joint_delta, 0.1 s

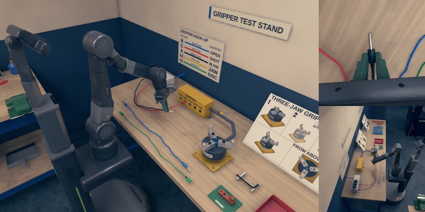R joints -6 16 107 -13 52 70, 444 -62 965, 11 -17 -98, -82 -57 0, 12. Torso joints 405. Base. Camera -210 -913 1764, 47 66 -59, 81 -59 -2

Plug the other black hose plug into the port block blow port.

R505510477514495405488 B500500500
